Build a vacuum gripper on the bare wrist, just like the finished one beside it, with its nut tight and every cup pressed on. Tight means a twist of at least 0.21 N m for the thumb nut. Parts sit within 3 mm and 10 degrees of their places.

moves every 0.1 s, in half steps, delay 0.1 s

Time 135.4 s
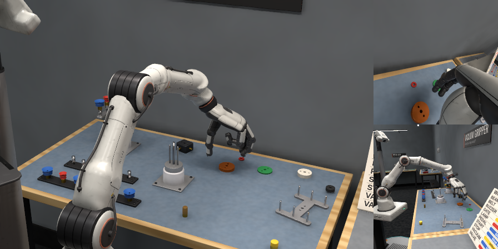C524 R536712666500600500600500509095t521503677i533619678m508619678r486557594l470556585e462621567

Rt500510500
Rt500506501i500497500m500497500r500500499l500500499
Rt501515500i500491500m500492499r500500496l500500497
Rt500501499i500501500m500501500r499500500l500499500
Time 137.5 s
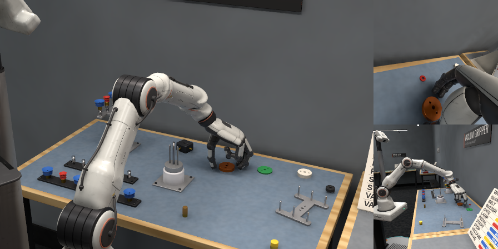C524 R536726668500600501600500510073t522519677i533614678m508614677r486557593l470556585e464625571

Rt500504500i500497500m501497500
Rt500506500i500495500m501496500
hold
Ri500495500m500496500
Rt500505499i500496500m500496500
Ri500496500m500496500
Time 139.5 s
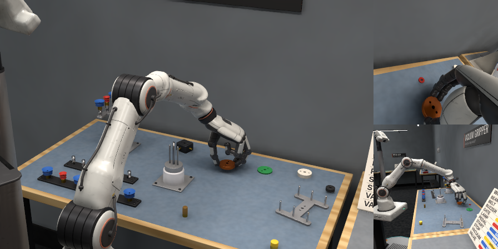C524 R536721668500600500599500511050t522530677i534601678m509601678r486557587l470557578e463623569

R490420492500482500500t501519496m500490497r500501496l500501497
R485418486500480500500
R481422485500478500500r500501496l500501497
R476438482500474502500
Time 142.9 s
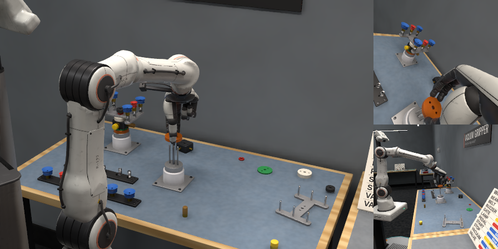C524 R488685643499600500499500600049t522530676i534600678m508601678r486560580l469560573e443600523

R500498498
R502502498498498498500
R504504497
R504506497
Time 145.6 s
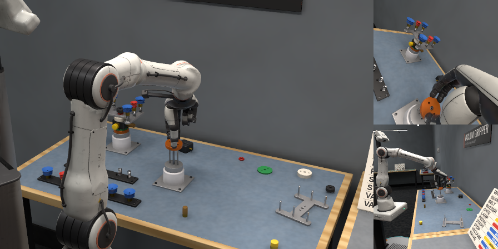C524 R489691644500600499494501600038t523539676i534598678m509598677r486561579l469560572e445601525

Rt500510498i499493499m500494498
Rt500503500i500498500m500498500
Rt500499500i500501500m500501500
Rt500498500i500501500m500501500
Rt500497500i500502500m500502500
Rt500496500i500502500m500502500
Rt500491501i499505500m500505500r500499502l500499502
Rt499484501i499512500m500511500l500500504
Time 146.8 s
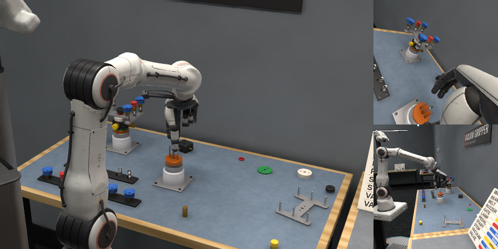C524 R489691643500600499494501600076t521517676i534614678m509614678r486558587l469556580e445601525

Rr500500503l500500503
Rr500500503
Rr500500503
Rr500500503l501499501
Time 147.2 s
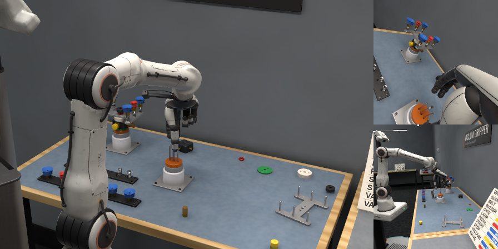C524 R489691643500600499494501600074t521519677i534614678m509614678r486558591l469556584e445601525

hold
Rr500499502
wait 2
R499490496
R499480496
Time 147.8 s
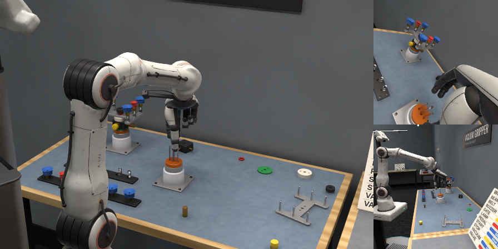C524 R489690643500600499494501600074t521519677i534614678m509614678r486557594l470555585e444601525

R504468497
R512462500
R530466507500504500500
R547476512502508500500
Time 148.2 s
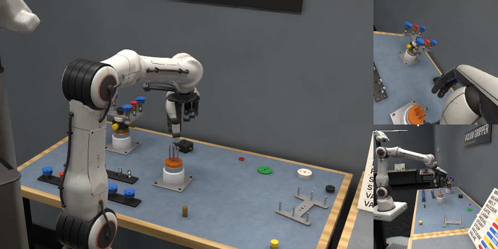C524 R492683644500600499495501600074t521519677i534614678m509614678r486557594l470555585e445601525

R547484510502508502500
R534488506502506502500
R517494503
hold
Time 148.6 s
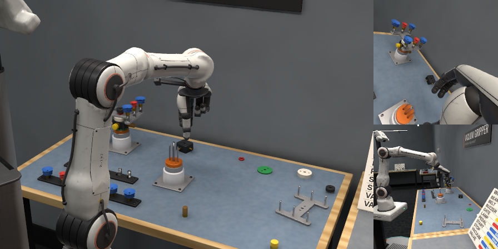C524 R499681646499600500499500600074t521519677i534614678m509614678r486557594l470555585e447601528

R502498498500500498500
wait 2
Ri500501500
Rt500496501i499506501m500494498
Rt500486502i495517502m498475484
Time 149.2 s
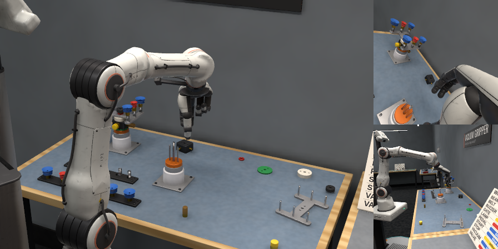C524 R499681646500600500499500600074t521519677i534614678m509614678r486557594l470555585e447601528

Rt500476501i493522501m498456459
Rt501474498i492525497m500458441
Rt500480496i492517496m501479451
Rt500489497i497510497m501496475
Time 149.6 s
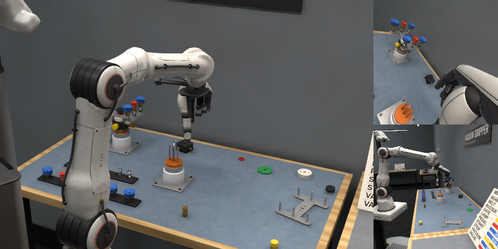C524 R499681646500600500499500600091t521491677i525643678m507564624r486557594l470555585e447601528

Ri498503499m501499489
Rt500499500
hold
Ri499500500
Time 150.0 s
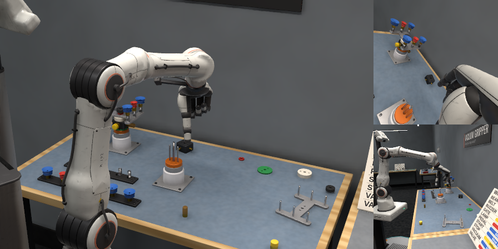C524 R499681646500600500499500600100t521484675i522649676m509562606r486557594l470555585e447601528

hold
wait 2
R518504501500502500500t500503501i500497501
R540508507t500508502m500500499r500500499
R564516514500504500500t500517503i500489503m500500497r500501497l500501498
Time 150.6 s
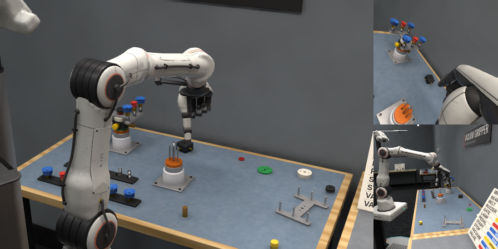C524 R501681646500600500500500600099t521485675i521648676m509562606r486557594l470555585e448601529

R581520521500506500500t500507500i500491501m500499500r500501500l500501500
R588524522502506500500t500506499i500488500m500500501r500500501l500500501
R586522523502506500500t500507499i500491499
R587524520502508498500t500511500i500489500
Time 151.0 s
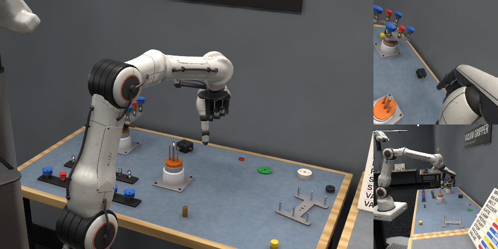C524 R517686651499600499503501600080t521497677i522635678m509562605r486557593l470556584e457605538

R587528520502508498500t500503500i500497500l501500500
R585528521502506498500t500508501i500491501m500500497r500500498l501500498
R583528519502506498500t500503500i500496500m500499500r499500500l500500499
R576532516502506498500t500509500i500491500m500500501r500500501
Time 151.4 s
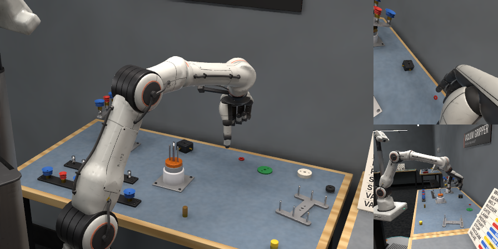C524 R538693656499600499508501600063t521508677i522624679m509562604r486557593l470555584e472614550

R574536515502506498500t500508499i500490498r500500501l500500501
R566540514504506497500t500509499i500489493
R559544513t500509495i500495497
R555548512502504498500t501504498i500497495
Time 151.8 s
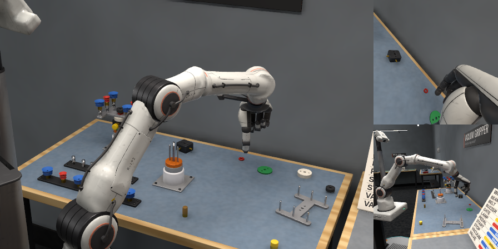C524 R554701660499600499512501599046t521518676i522610674m509562606r486557594l470555585e482624556

R554552514502504498500t500503497
R552554515502504498500
R550552515502504498500t500502497i500499499
R541540511502504498500t500503503i500495499m500500498r500500498l500500499
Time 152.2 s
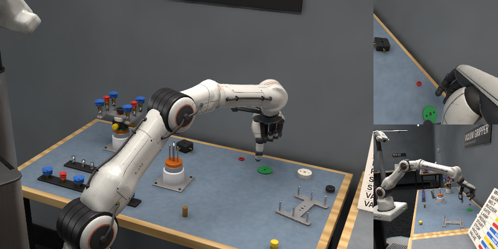C524 R564712663499600499515501599041t522523673i522609671m509562606r486557594l470555585e489632561

R530526507t500498502i500501500m500499500r500501500l501500500
R516510501t499499497r500500501
Rt499499496m500500501r500500501l500500501
Rt500500496
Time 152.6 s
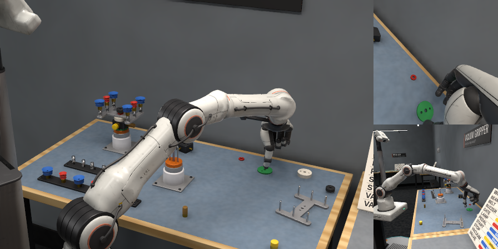C524 R571719664499600499516501599040t522523672i522609670m509561606r486557594l470555585e494639563

hold
Rt500501499
hold
R498498500
hold
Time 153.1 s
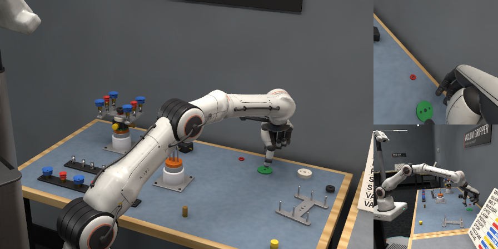C524 R571718665500600500516500599040t521524669i522609670m509562606r486557594l470555585e494639563

hold
hold
R497502496t500501499i500499500
R497508496t500503500i500496500m500500499r500500499l501500499
R499516496t500501498i500498496m500500499r500500499l501500500
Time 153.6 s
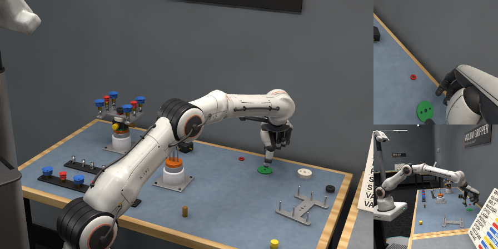C524 R571719665500600500516500599038t521526669i522608670m509562606r486557594l470555585e494639563

R499520496t501502498i500499500
R499522496502502500500t500505499i500496500m500500498r500500498l500500498
R497518496t501502494i501497492m500500501r500500501l500501500
R497514496t501502491i501498491m500500501r500500501l500500501
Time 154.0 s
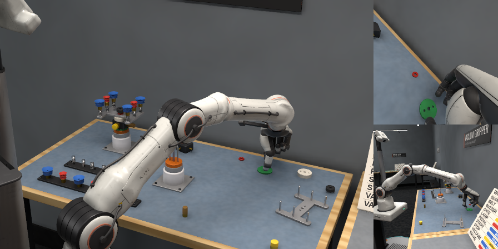C524 R571724664500600500517500599031t522530666i522603667m509562604r486557593l470556584e494639563

R498510498500500500500t501500491i501500491l500500501
Rt500501500i500499500
Rt500505500i500494498m500500496r500501497l500500497
Rt500500501i500499499m501500500r499500500l501500500
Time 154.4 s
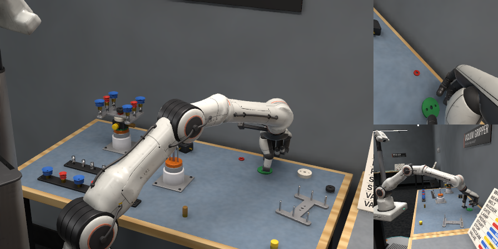C524 R570726664500600500517500599028t522532660i523601660m509562604r486557593l470556584e494640563

Rt500503499i500497498m500500498r500500498l501500499
Rt501498497i500503499m500500502r500500502l500500502
Rr500500501l500500501
Rt500498498m500500502
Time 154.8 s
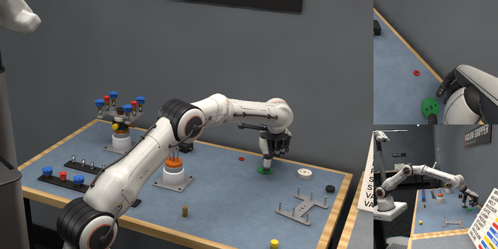C524 R570726664500600500517500599028t523532657i523601658m509562605r486557594l470555585e494639563

hold
hold
R500500498
R500504498
R500506498
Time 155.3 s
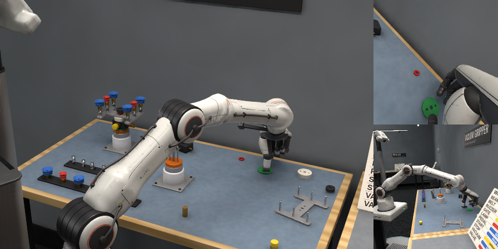C524 R570726664500600500517500599029t523531656i523602658m509562605r486557594l470555585e494640564

R499508496
R499508496
R500508498
R500508498
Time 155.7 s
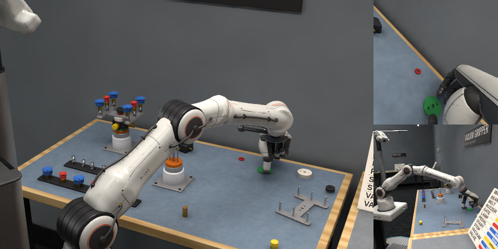C524 R570729664500600500517500599029t523531656i523602658m509562605r486557594l470555585e494640564

R500508498
R500506498
R499506496
R499504496500498500500
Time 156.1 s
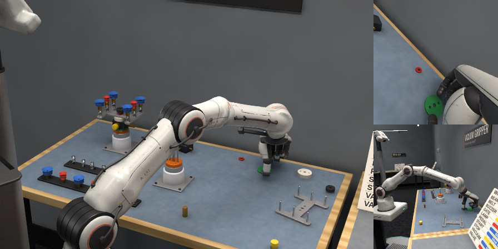C524 R570731664500600500517500599029t523531656i523602658m509562605r486557594l470555585e495641564

R502502498
R500502498
hold
hold
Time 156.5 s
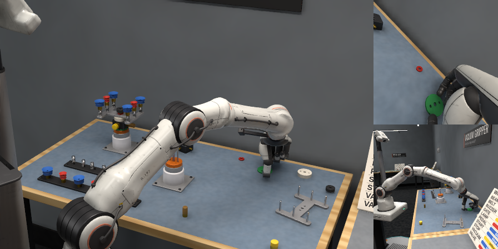C524 R571731664500600500516500599029t523531656i523602658m509562605r486557594l470555585e495641564

hold
R500498498
Ri499500501
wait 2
R500500498
R500502498t501503498
Rt501505498
Ri500501500
hold
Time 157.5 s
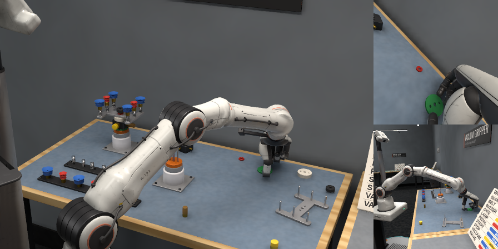C524 R571731664500600500516500599026t523534655i523602658m509562605r486557594l470555585e495641564

Rt499499501i500498500m500500499r500500499l500500499
Rt500501500i501496499m500500496r500500496l501500496
Rm500499495
Rt501504498i501495497m500500495r500500496l501501496
Rm500500495r500500496l501501496
R497500496i500496498m500500496r500501496
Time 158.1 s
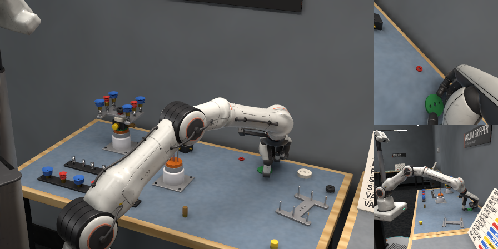C524 R571731664500600500516500599026t523534655i523601657m509561600r486557590l470556581e495641564

Rm500500496r500501496l500501497
Rm500500496r500501496l500501497
hold
Rm500501497r500501497l500501498
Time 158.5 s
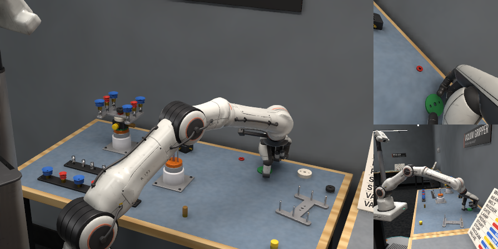C524 R571732664500600500516500599026t523534655i523601656m509562594r486558584l470558576e495641564

hold
Rr499502499
R500498500
R500494500
R500492500
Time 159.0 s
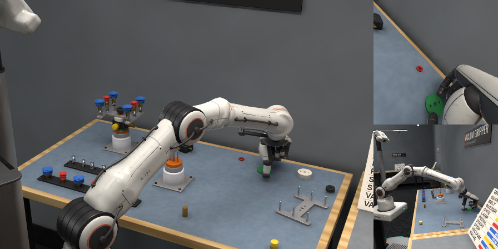C524 R571731664500600500516500599027t524534655i523600656m509563592r486560582l469558574e495641564

R500490498
R498490498
R498488498
R500486498
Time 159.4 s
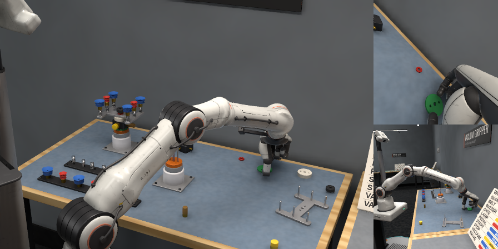C524 R570730664500600500516500599026t524534654i523600656m509563592r485560582l469558574e495641564

R500482498
R500482498
R500480498
R500480498
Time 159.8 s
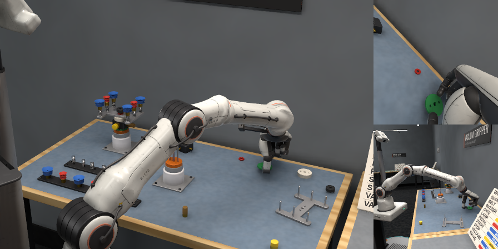C524 R571727664500600500516500599026t524534654i523600656m509563592r485560582l469558574e494640564

R500480498
R498486498
R498490498
hold
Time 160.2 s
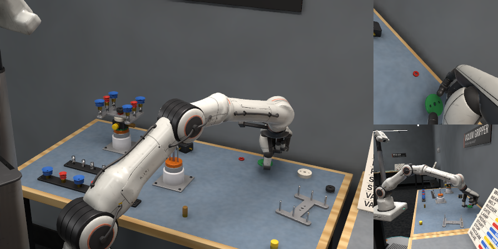C524 R570724664500600500516500599026t524534654i523600656m509563592r485560582l469558574e494639563

R500496498
hold
hold
R495484497500502500500
R491468496500506500500
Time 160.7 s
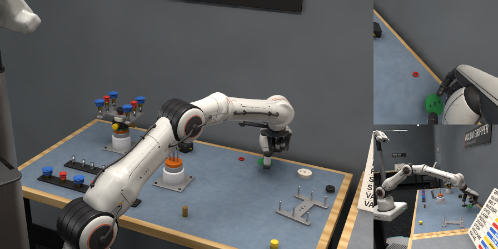C524 R570723664500600500516500599026t524534654i523600656m509563592r485560582l469558574e494639563

R485450495500508500500
R478442492500508500500
R476438490500508500500
R470440489500510500500
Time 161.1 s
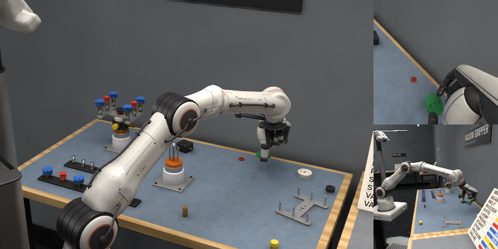C524 R567713663500600500522500597026t524534654i523600656m509563592r485560582l469558574e488631560

R454444484500518500500
R437450479500526498500
R422458474498530498500
R410468474498532498500
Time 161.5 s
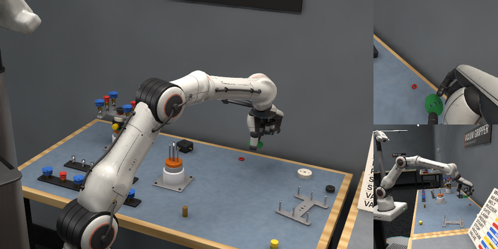C524 R556701660501600501537499593026t524534654i523600656m509563592r485560582l469558574e474617552

R408470477498534498500
R411468480498534498500
R411470480498534498500
R410472476498534498500
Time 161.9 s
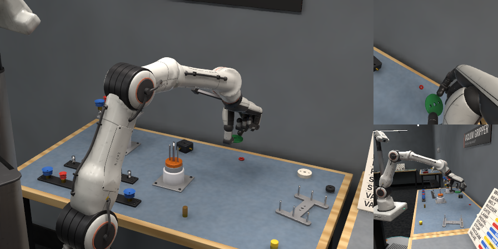C524 R537695655502600501560498580026t524534654i523600656m509563592r485560582l469558574e458606542

R412472476496532499500
R414472475496532499500
R416474473496534499500
R415476471498534498500
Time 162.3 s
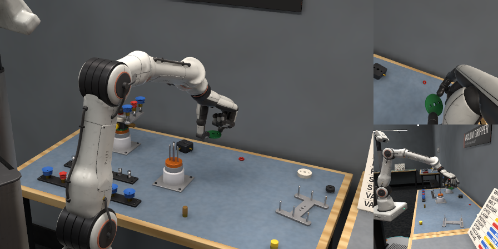C524 R518689650503600501579497562026t524534654i523600656m509563592r485560582l469558574e447602533

R420484474498530498500
R429494479496526499500
R440504485496522501500
R451510489496518503500
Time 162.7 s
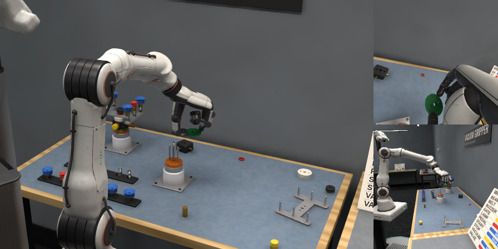C524 R503687645505600500589495545026t524534654i523600656m509563592r485560582l469558574e443601529

R455516488496516503500
R457516486496514503500
R465514486498512500500
R474510491498508500500
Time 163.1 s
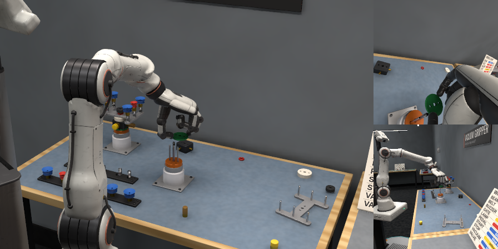C524 R492690643505600499594496533026t524534654i523600656m509563592r485560582l469558574e441601529

R487504496498504502500
R498500498
hold
hold
